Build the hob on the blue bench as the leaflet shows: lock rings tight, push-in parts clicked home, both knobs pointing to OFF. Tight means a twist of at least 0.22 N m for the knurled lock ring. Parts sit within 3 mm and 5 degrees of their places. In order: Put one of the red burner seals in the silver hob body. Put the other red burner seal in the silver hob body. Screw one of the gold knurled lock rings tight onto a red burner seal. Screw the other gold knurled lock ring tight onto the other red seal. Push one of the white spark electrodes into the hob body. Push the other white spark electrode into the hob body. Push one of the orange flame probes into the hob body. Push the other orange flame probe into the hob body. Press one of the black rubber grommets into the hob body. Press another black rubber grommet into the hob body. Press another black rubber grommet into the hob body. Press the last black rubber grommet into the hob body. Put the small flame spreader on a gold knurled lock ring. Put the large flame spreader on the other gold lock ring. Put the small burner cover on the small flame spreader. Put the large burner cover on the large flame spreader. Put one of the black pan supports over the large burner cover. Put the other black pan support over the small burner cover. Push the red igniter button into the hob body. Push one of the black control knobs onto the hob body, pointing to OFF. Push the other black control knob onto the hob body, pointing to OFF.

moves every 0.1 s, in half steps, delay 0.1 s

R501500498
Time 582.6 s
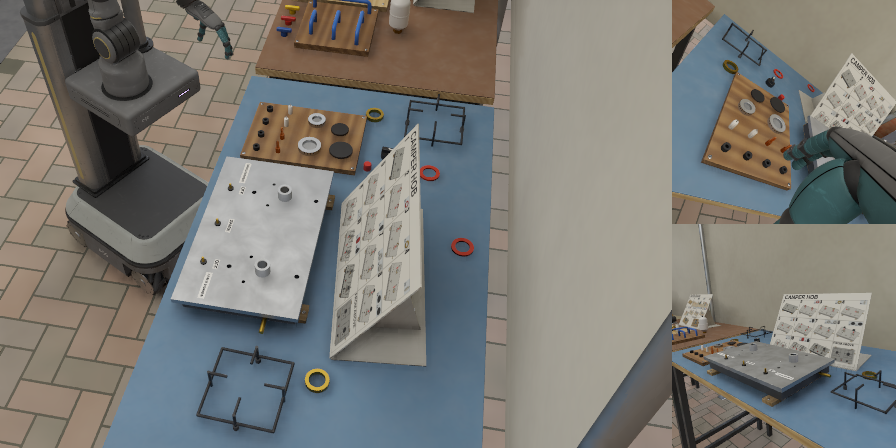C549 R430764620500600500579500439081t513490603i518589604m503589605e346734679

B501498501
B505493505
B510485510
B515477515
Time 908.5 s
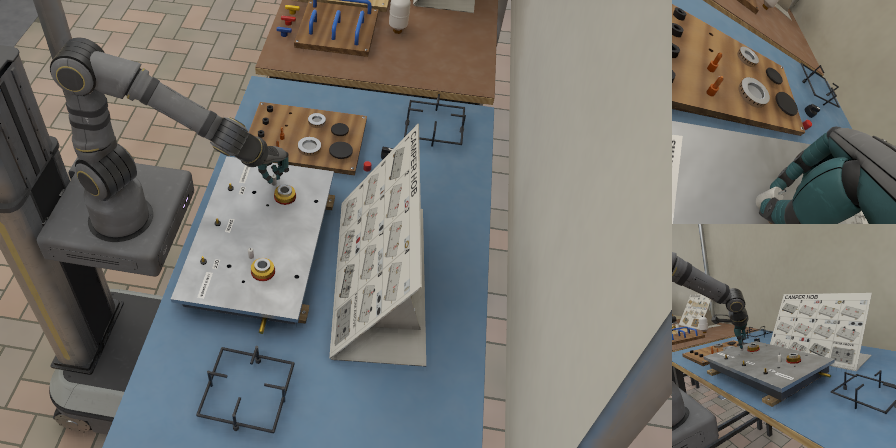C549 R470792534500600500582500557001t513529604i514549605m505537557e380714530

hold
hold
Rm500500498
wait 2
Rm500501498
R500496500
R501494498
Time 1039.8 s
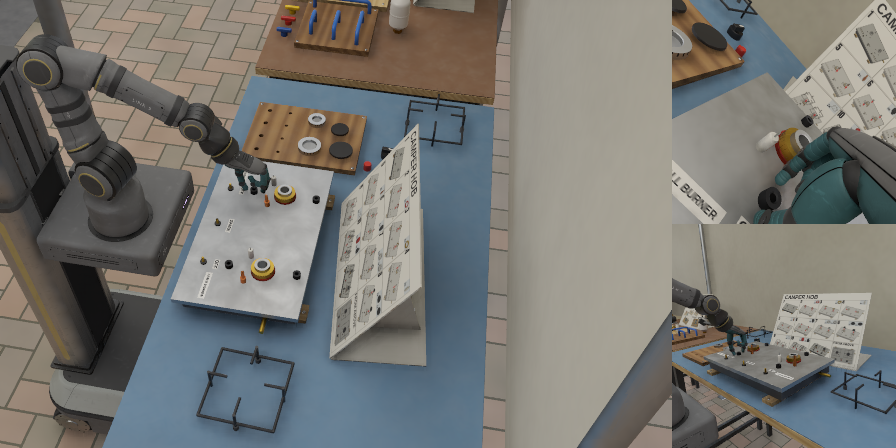C549 R459794527500600501598500482016t513519605i513559605m505537562e361717538

hold
R500486500
R500470500
R502442501499498502500
R505426507t500498500i500503500
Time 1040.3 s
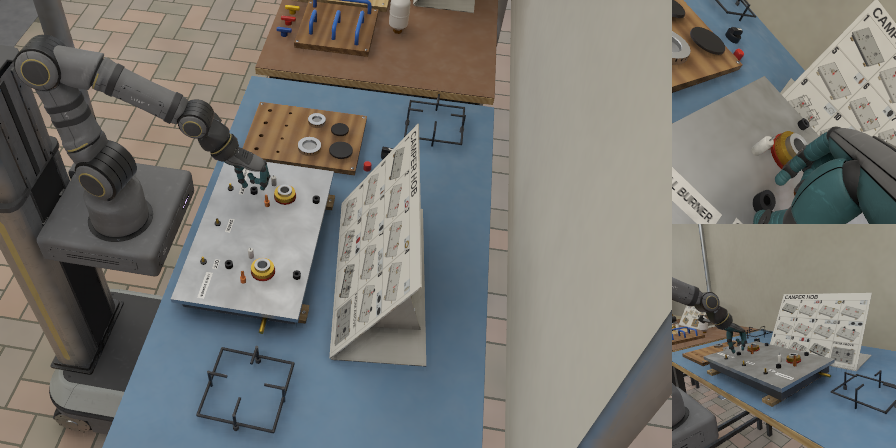C549 R459789528500600501598500482016t513519605i513559605m505537562e359718538

R516430528499490502500t500496500i500504500
R525448554500480500500t500498500i500502500
R533472579500470500500t500493500i500506500
R538484593502466501500t500498500i500502500
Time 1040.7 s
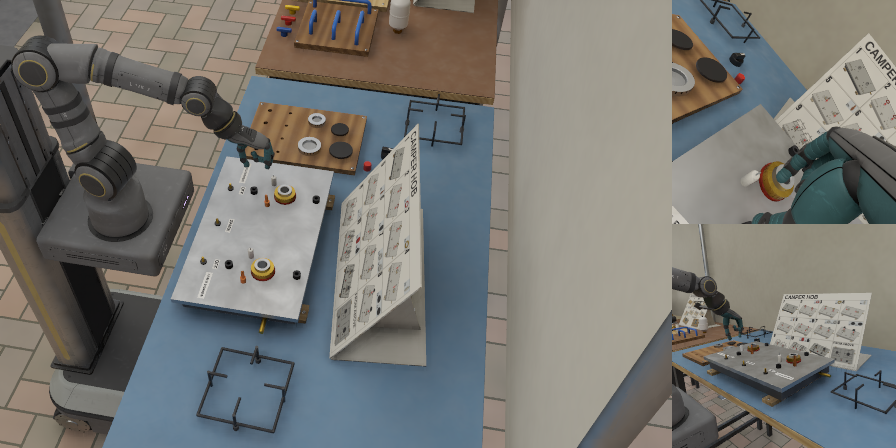C549 R462778536500600500600500493021t513516605i513563606m505537562e359718537

R543492600502466501500t500493500i500507500
R545496599502466501500t500498500i500501500
R548502596501466498500t500493500i500506500
R551508596501464498500t500498500i500501500
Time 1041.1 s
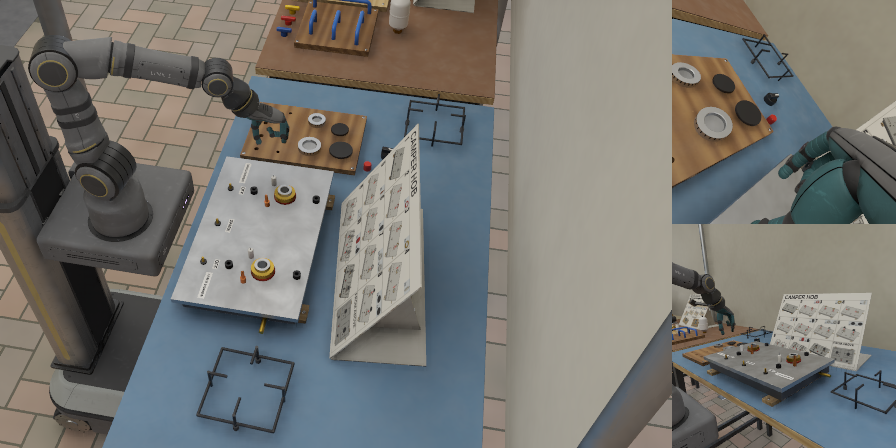C549 R470777554499600499599501515029t512510605i513568606m505537562e370714533

R551512599501464498500t500493500i500507500
R551512601501464498500t500498500i500502500
R550512603503466500500t501493500i500507500
R551512601503466500500t501497500i500503500
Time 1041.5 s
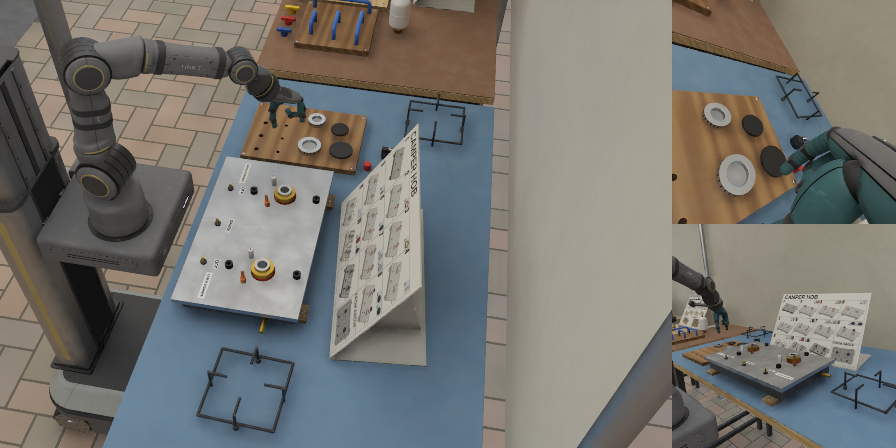C549 R479779573499600499593501536037t512505605i513573606m505537562e387714529

R553512603503464500500t500492500i500508500
R552514604501466498500t500496500i500504500
R548522596501474498500t500492500i500508500
R544534582501484498500t500496500i500504500
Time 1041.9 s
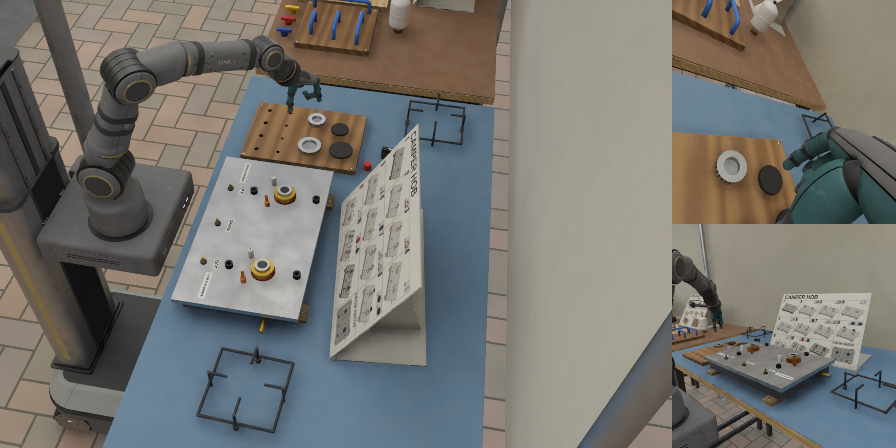C549 R489782592499600499584502555048t513498605i513581606m505537562e407720529

R534536559501492498500t500492498i500508498
R522528539
R512516517t500495499
hold
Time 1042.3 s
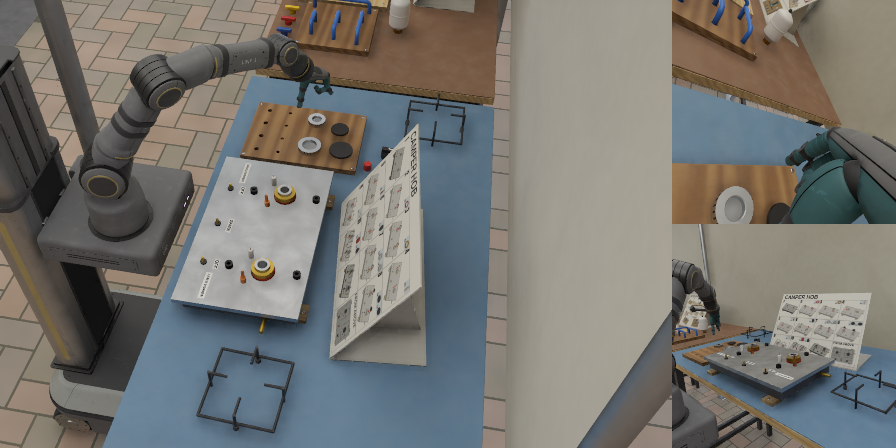C549 R493787601499600499582501558058t513491603i513586605m505537562e416725533

R501502498
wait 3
R500498497
R500496497
hold
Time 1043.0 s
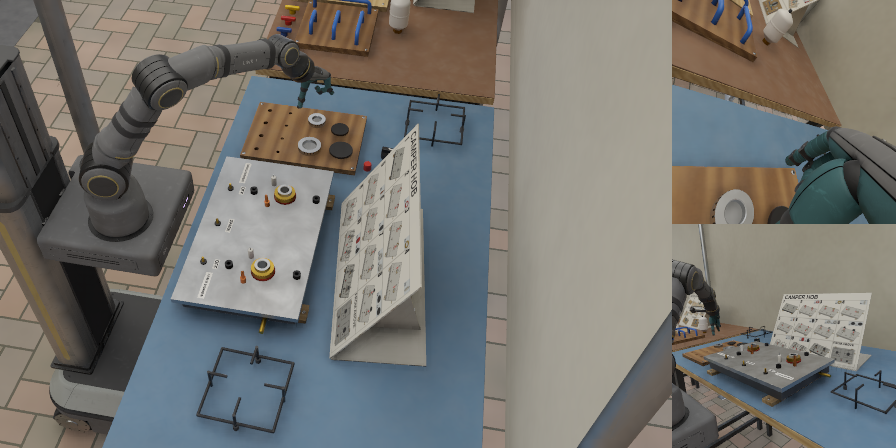C549 R494788601499600500582501558059t513490603i513586605m505537562e416725533

hold
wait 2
Ri501503499m500500502
Ri503503499m499502513
Ri505503499m498515532
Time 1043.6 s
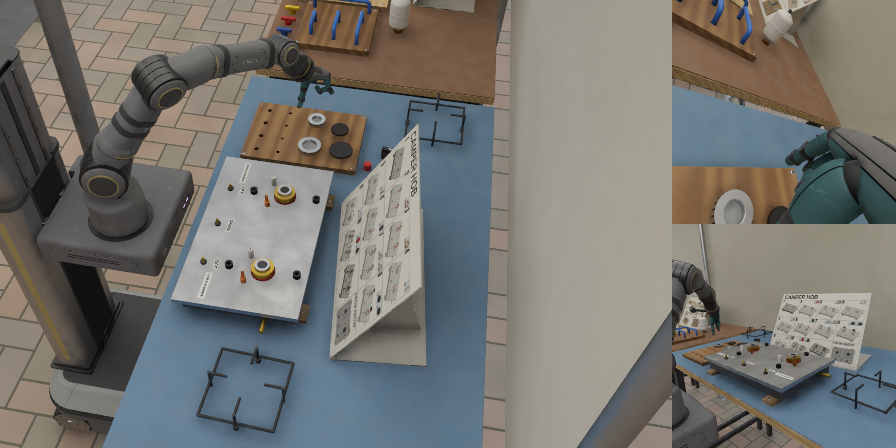C549 R494787601499600500582501558059t513489603i514587605m505536566e416725533

Ri506503499m499542539
Rm501549528
Rm502535511
Rm501519501
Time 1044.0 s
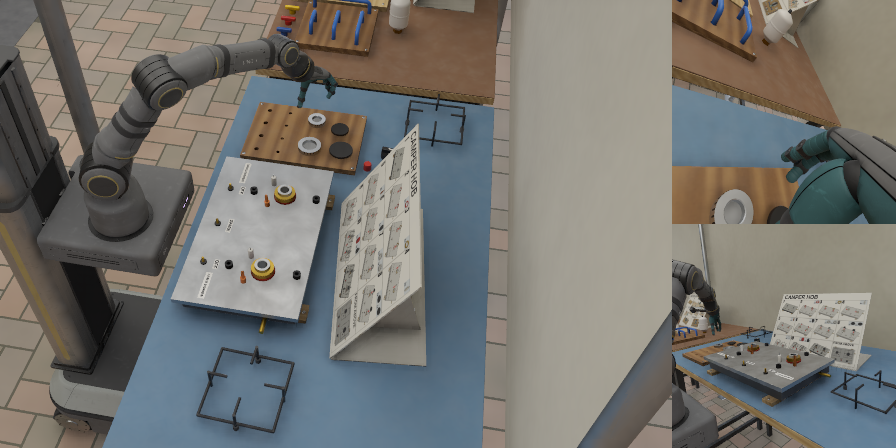C549 R494787601499600500582501558081t513489603i519586605m505584605e416725533

hold
Rm500504500
hold
R500502497t500502501i501502500m500499500
R498508499
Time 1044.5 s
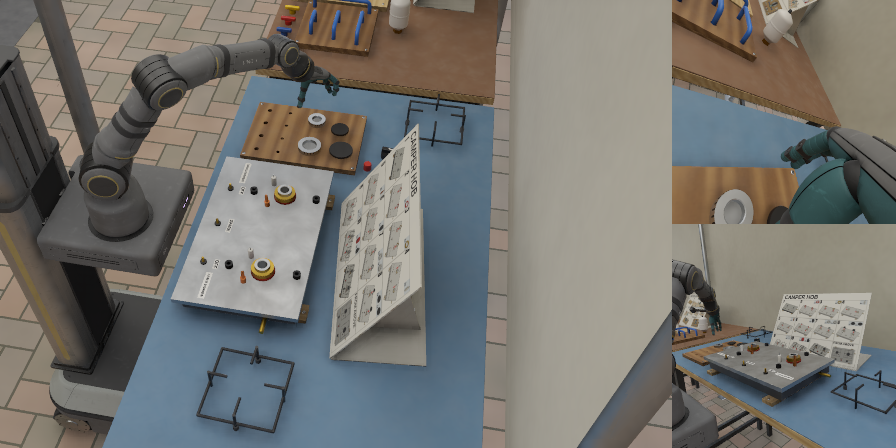C549 R494788601499600500582501558081t513490603i520586605m505589605e416725533

R500518500t500504501i500496500m500495500
R502532501t500505501
R504542501t500510501i500494500m500491500
R504548501i500495500m500495500
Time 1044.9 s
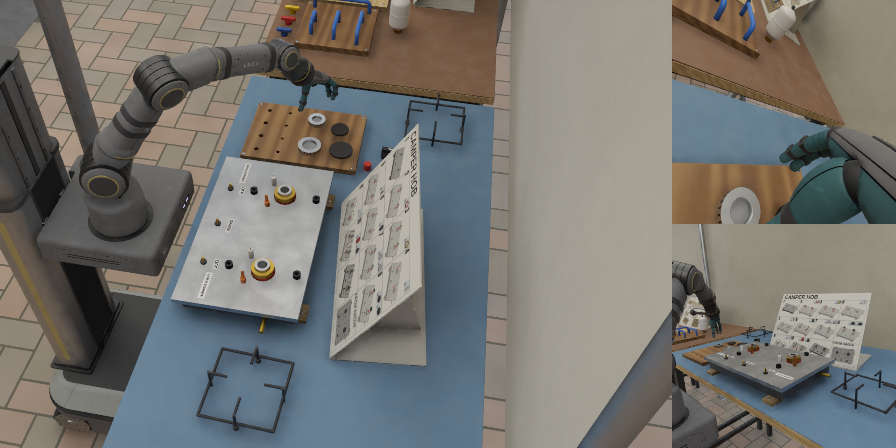C549 R494793601499600500582501558075t513495604i520582605m505583605e417726534

R503548500t500508500i500495500m500495500
R500548500t500499499i500496500m500495500
R498542499t500497498i500497500
R498534499t500499499i500499500m501500500
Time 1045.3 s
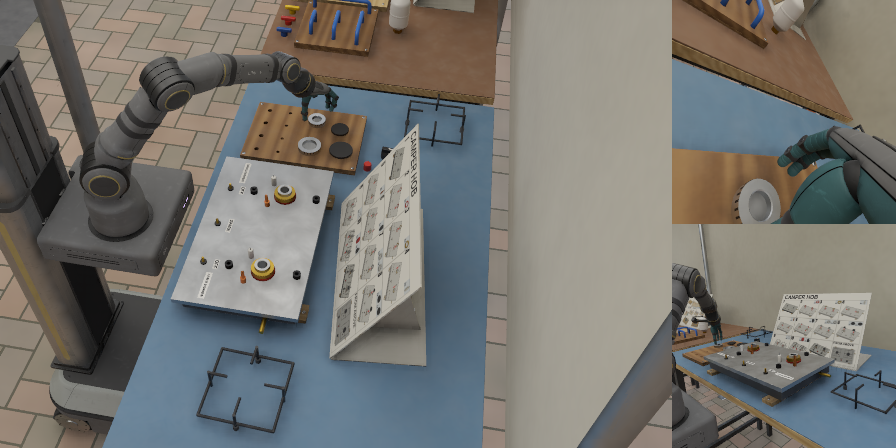C549 R494802601499600500582501558064t513500605i520576605m505577605e419728535

R500520497t500504500i500497500m500499500
Rt500502500i500499500m500499500
Rt500504500i500498500m500498500
Rt500501500i500501500m500499500
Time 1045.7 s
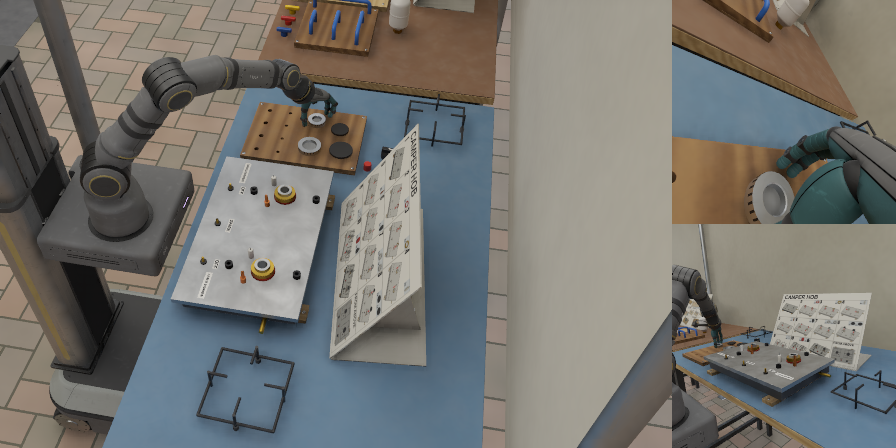C549 R494804601499600500582501558059t513503605i520575605m505575605e420728536

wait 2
R500500497t500501500i500499500
Rt500505500i500497500m500498500
Rt500502500i500498500
R500500497t500505500i500495500m500495500
Rt500505500i500495500m500495500
Ri500495500m500495500
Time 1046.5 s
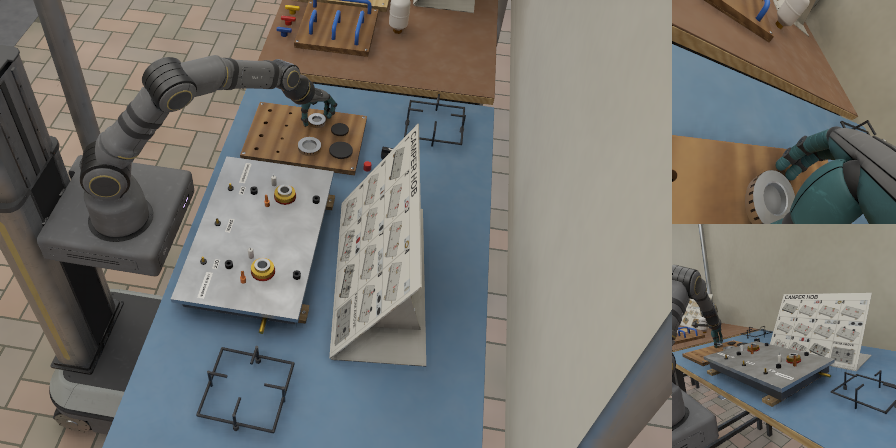C549 R494805601499600500582501558049t513508605i520570605m505571605e420728536

Rt500504500i500495500m500495500
Rt500504500i500495500m500495500
Rt500504500i500495500m500495500
Rt500499500i500495500m500495500
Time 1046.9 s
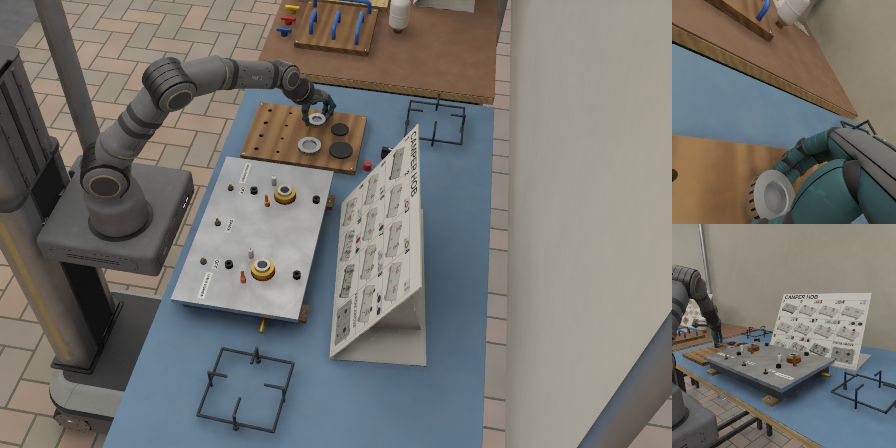C549 R494805601499600500582501558041t513512605i520565605m505566606e420728536

Rt500502500i500499500m500499500
Rt500508499i500498500m500498499
Rt501514498i500497499m500496498
Ri499495499
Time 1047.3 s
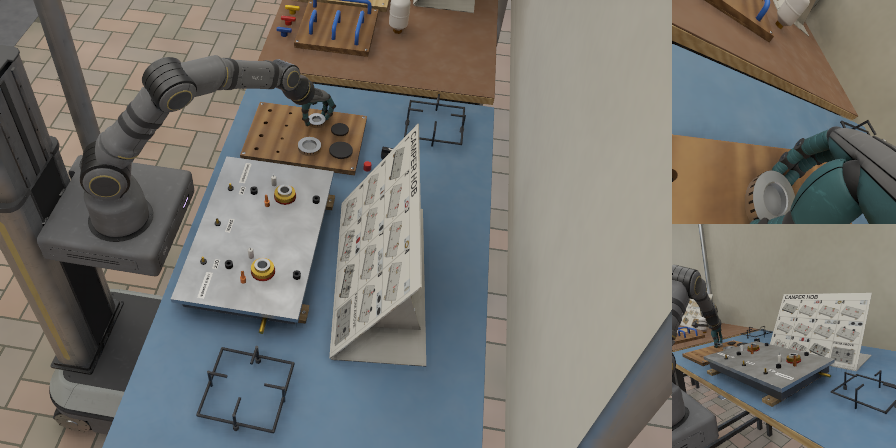C549 R494805601499600500582501558039t513513604i520564605m505565605e420728536

Rt501513498i499493499m500493498
hold
Rm500493499
hold
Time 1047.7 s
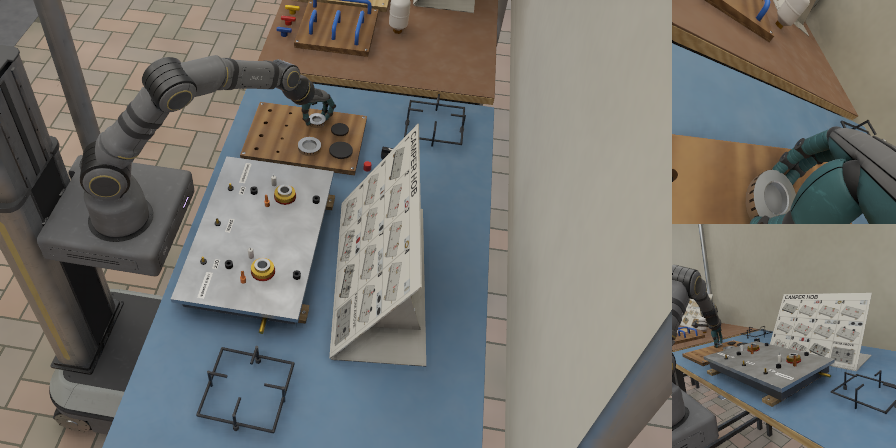C549 R494805601499600500582501558038t513513604i520564605m505565605e420728536

hold
R498496499
R498494499
R500488497
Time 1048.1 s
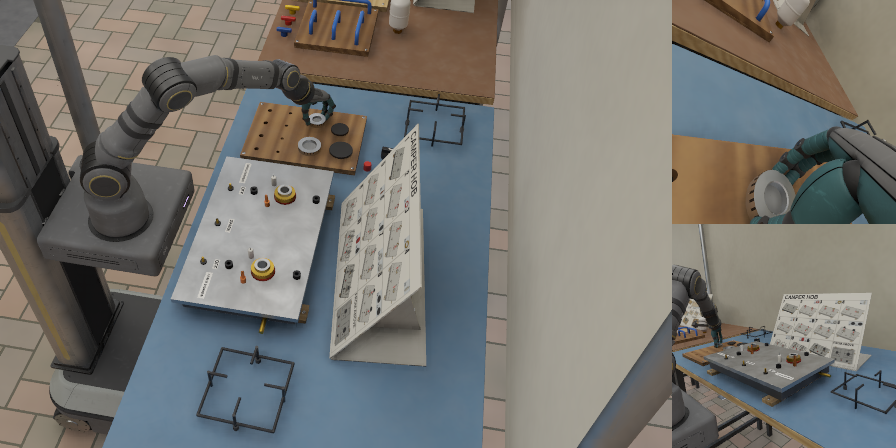C549 R494805601499600500582501558038t513513604i520564605m505565605e420728536

R500484497
R501476496
R500474497
R501480496
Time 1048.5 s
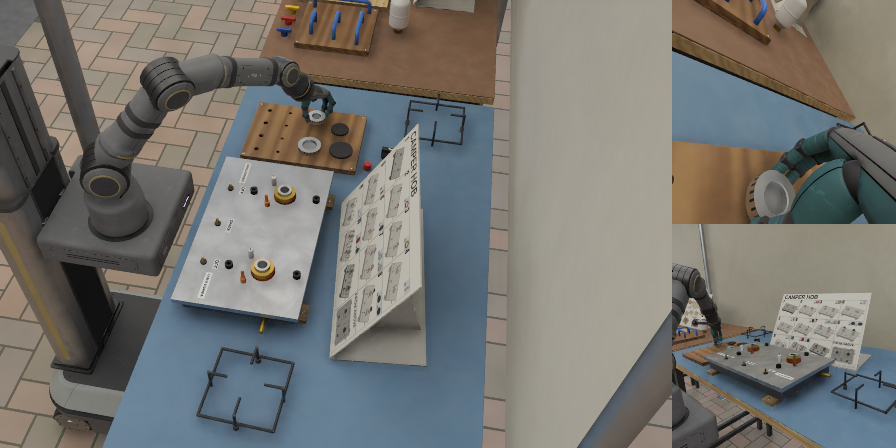C549 R494801601499600500582501558038t513513604i520564605m505565605e419727535

hold
hold
hold
R500488500
R500474497
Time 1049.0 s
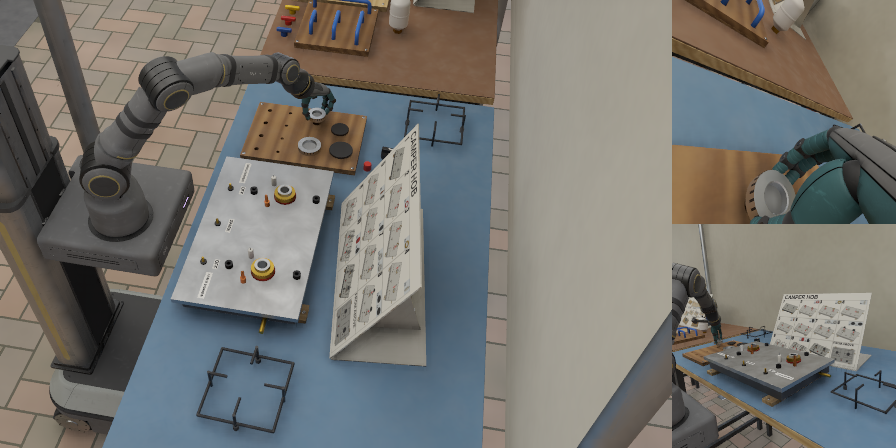C549 R494800601499600500582501558038t513513604i520564605m505565605e418727535

R498450493
R497436482500504500500
R492434460500510500500
R489442434500518500500
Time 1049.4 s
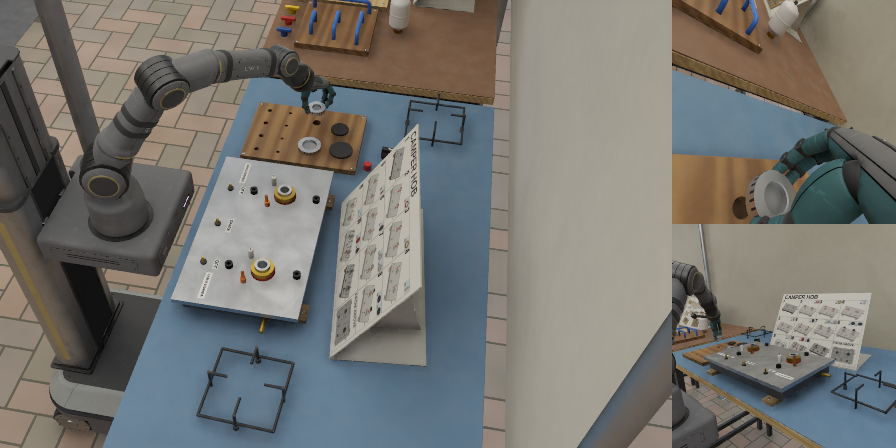C549 R493791599499600500583501556038t513513604i520564605m505565605e414724532

R483448416500522500500
R480452411502526501500
R478456410502526501500
R480460408500526500500
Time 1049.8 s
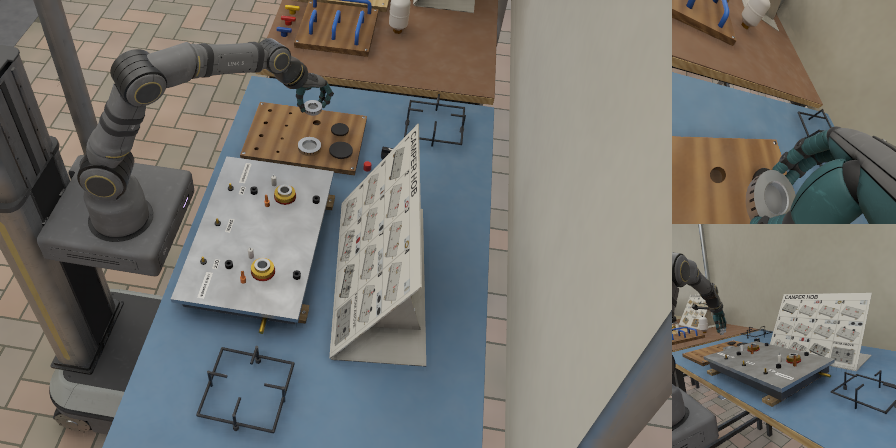C549 R490782585500600501590500544038t513513604i520564605m505565605e402717528

R481470407499526502500
R482480402499528502500
R481490400499530502500t499513498
R480494398500532500500
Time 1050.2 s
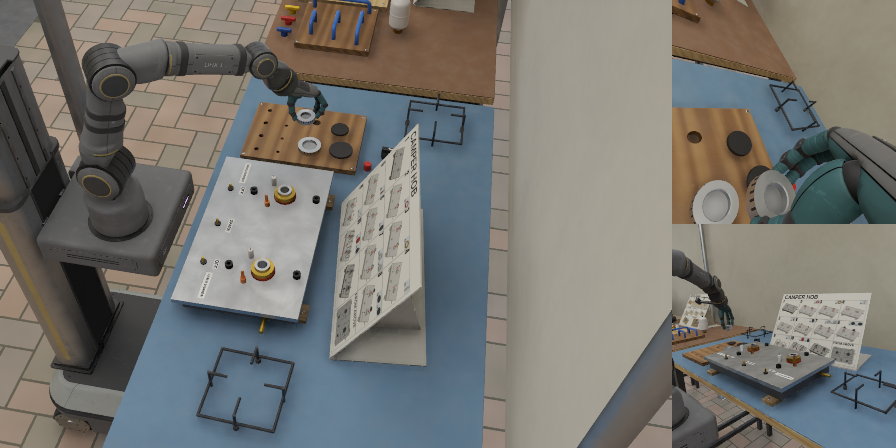C549 R487777568500600501596500528038t513513604i520564605m505565605e390714528

R479494400500532500500
R480494401499532502500
R480496401499532502500
R480500401499532502500
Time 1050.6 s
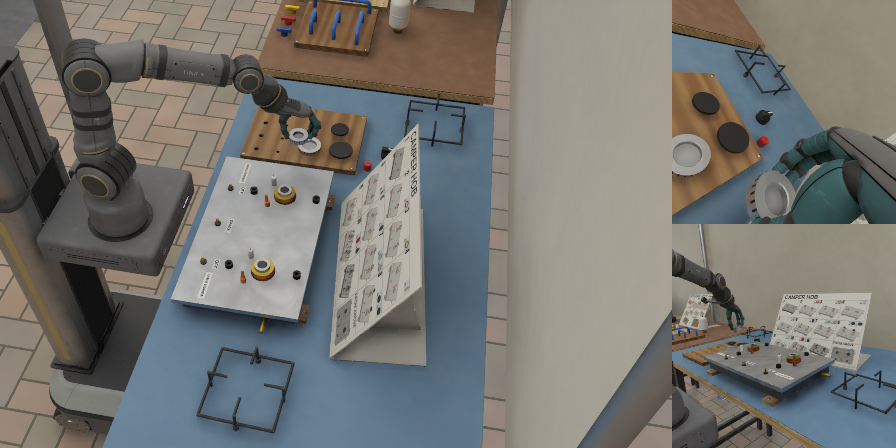C549 R483776550500600501600500508038t512514604i520564605m505565605e381713529

R480502401500532500500
R481506404500530500500t502513498
R481518412499524502500
R483532426499518502500e492502509
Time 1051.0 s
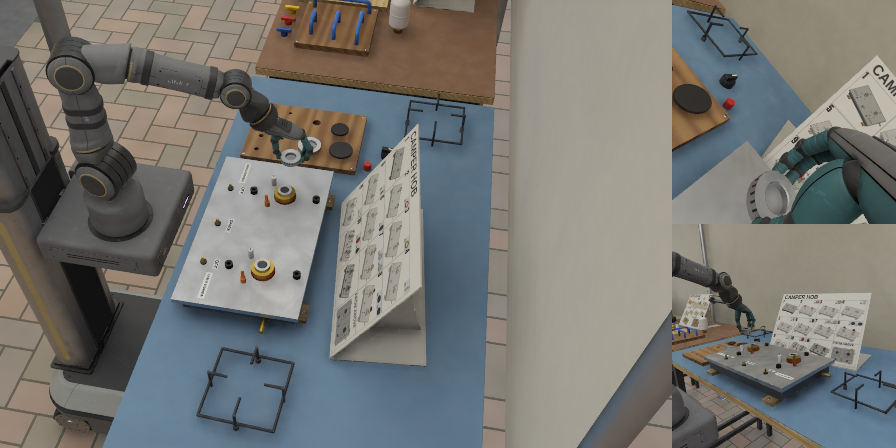C549 R479777532500600501599500488038t512514604i520564605m505565605e375714531

R488538454
R494534479
R498520496
hold
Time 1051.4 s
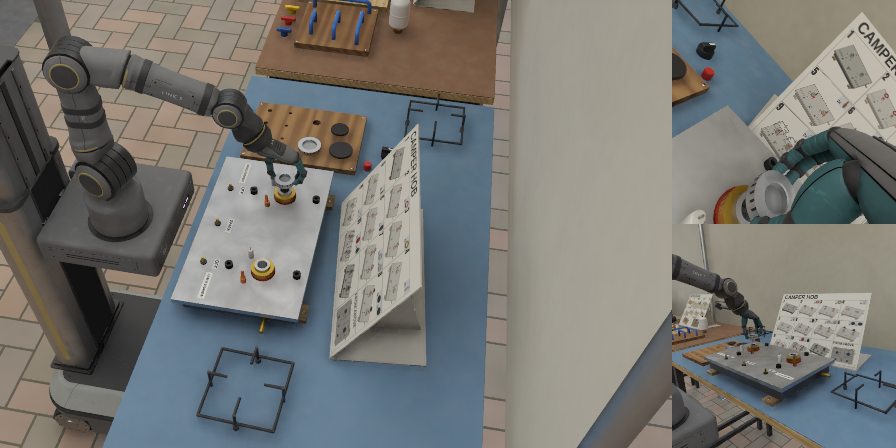C549 R477783524500600501598501483038t513513604i520564605m505565605e376714531

hold
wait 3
R503500500
hold
hold
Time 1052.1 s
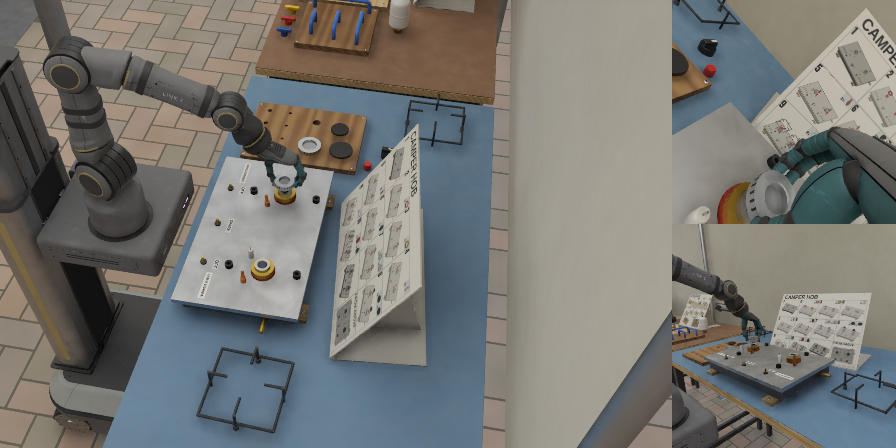C549 R477784525499600501599501483038t513513604i520564605m505565605e376714531

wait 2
R498504499
R498506499500500497500
R498508499
R498508499
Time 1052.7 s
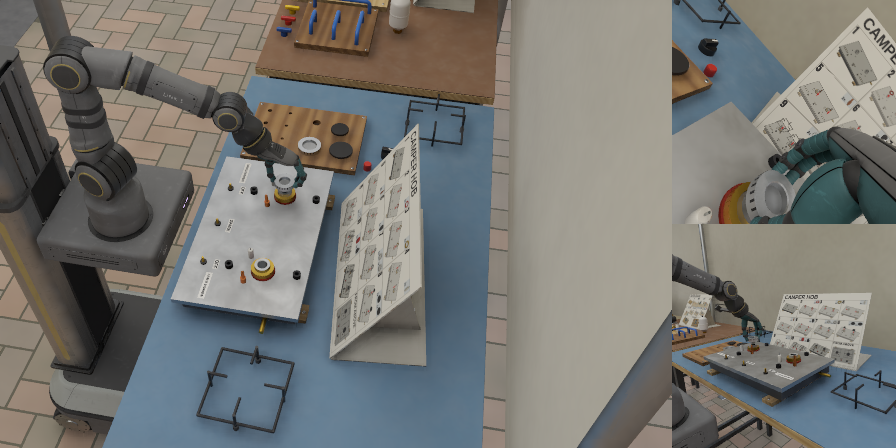C549 R477784525500600501599500483038t513513604i520564605m505565605e376714531

R500506500
R501506498
R501506498
R501508498
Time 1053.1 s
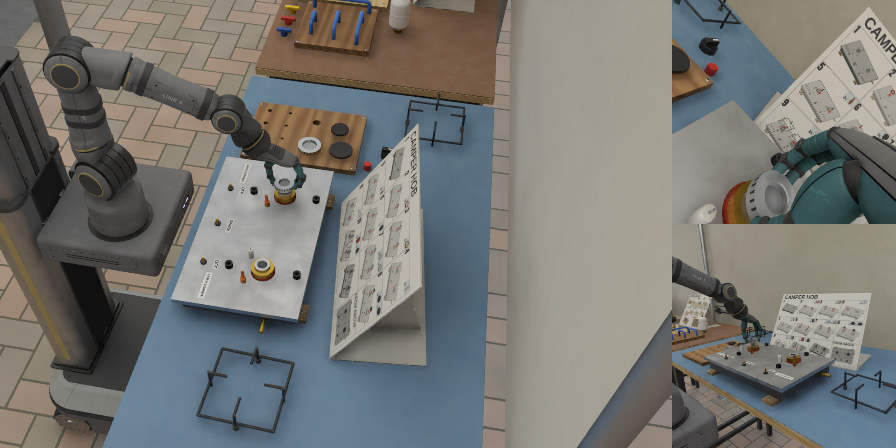C549 R476786525501600500599499483038t513513604i520564605m505565605e376714531

R501508498
R500508500
R500508500
R501506498
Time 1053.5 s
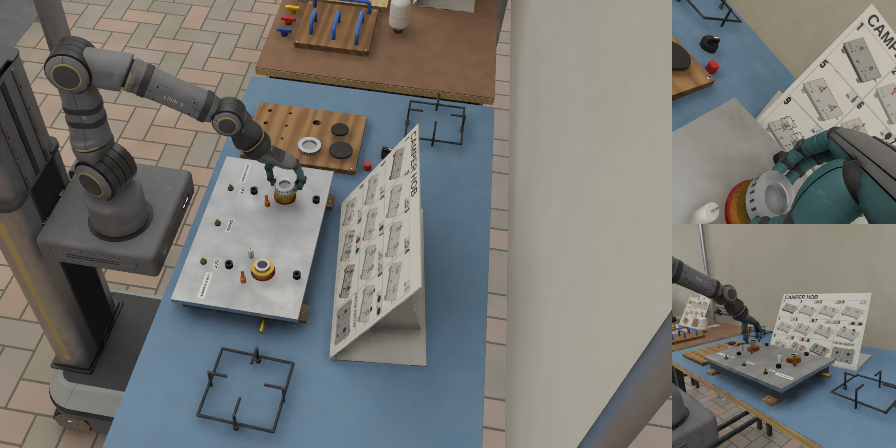C549 R476787525501600500599499483038t513513604i520564605m505565605e376714531

R501504498
hold
hold
hold
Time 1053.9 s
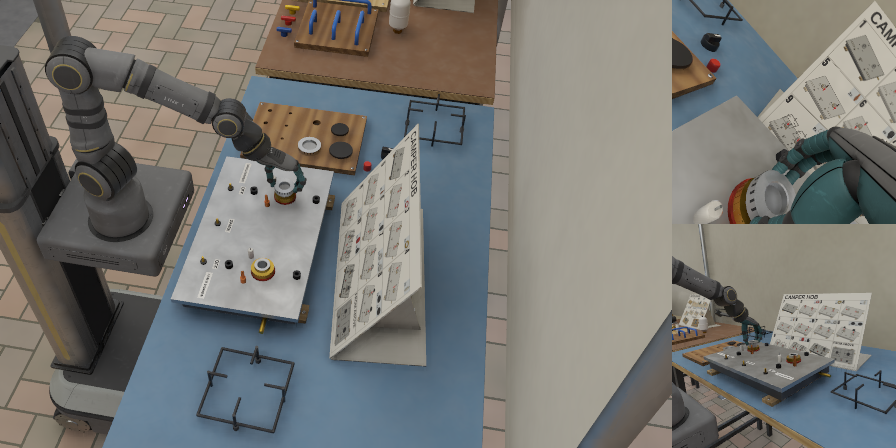C549 R476788525501600500598499483038t513513604i520564605m505565605e377714531

R501500498
R501504498t500514498m500493498
R501506498
R501508498i499493499
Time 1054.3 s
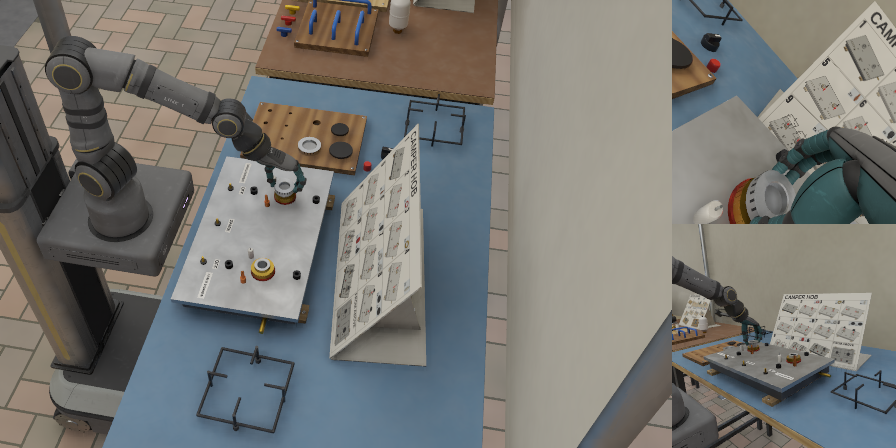C549 R477788525501600500599499483038t513513604i520563605m505565605e377714531

R501508498t501514498
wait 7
R500504497
R500500497t501511498i500495499m500495499
Rt500504500i500498500m500498500
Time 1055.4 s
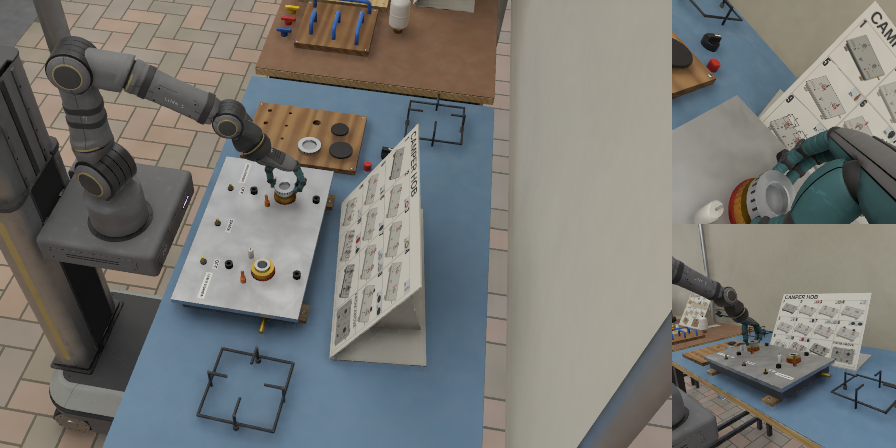C549 R477788525501600500599499483038t513513604i520563605m505564605e377714531

Rt500499500i500501500m500501500
Rt500499500m500501500
Rt500498500i500502500m500502500
Rt500498500i500502500m500502500
Rt500494500i500507500m500505500
Rt500494500i500508500m500506500
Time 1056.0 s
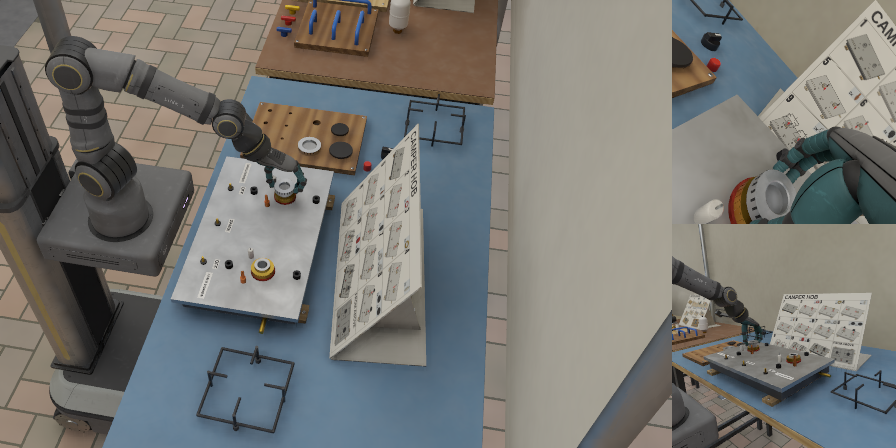C549 R476789525501600500599499483044t513510604i520566605m505567605e377714531

Rm500505500
Rm500503500
hold
hold
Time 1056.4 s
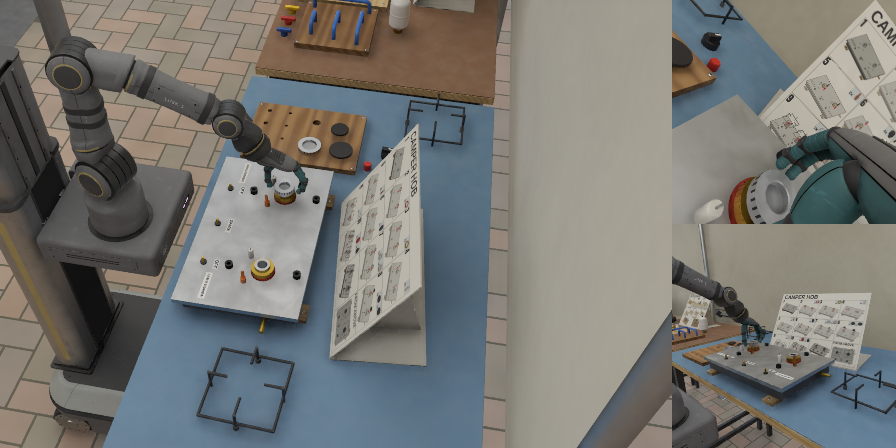C549 R476789525501600500599499483056t513505604i520574605m505573605e377714531

hold
R501488498m500501500
R502474501t500498500i500502500m500503500
R504452508499498502500
R505444522500494503500t500498500i500502500
R510454547499482502500t500497500i500503500m500503500
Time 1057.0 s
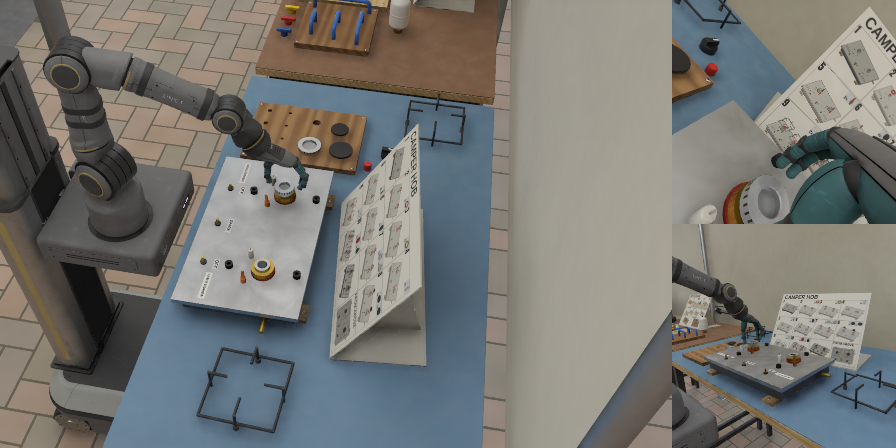C549 R477783526500600500599500483059t513504604i520575605m505576605e375714532

R516476572499472502500
R519492588500464500500t500495500i500504500m500504500
R520500592502464501500t500497500m500502500
R523510591502464501500t500497500i500503500m500503500
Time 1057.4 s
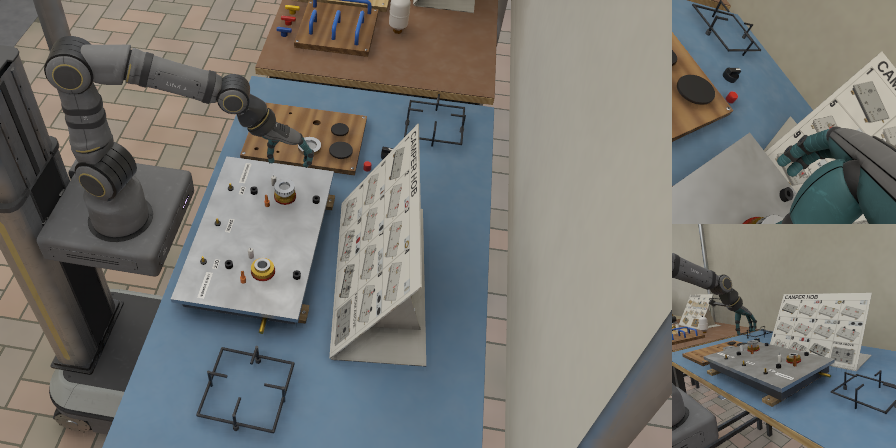C549 R479778539500600499600500501067t513500605i520579606m505579605e378714530

R526520594500464500500t500498500
R528530595501462498500
R528534595501462498500t500499500i500501500m500501500
R525536593502462501500
